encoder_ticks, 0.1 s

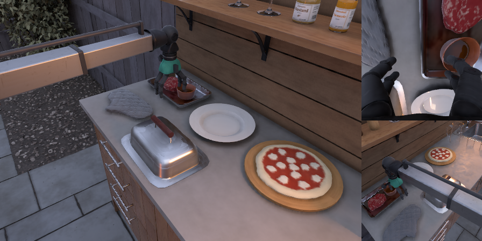R joints -51 233 247 0 -90 6, 658 745 79, 0 0 -100, 71 71 0, 105, tips 18 -61 147, 18 60 147, -18 60 147, -18 -61 147. Torso joints 905. Camera 871 -267 656, -13 80 -59, 99 16 0
1471,233,247,2048,1027,2114,105,18,-61,147,18,60,147,-18,60,147,-18,-61,147,905

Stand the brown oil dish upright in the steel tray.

1471,212,226,2048,1025,2114,106,18,-61,147,18,61,147,-18,61,147,-18,-61,147,905
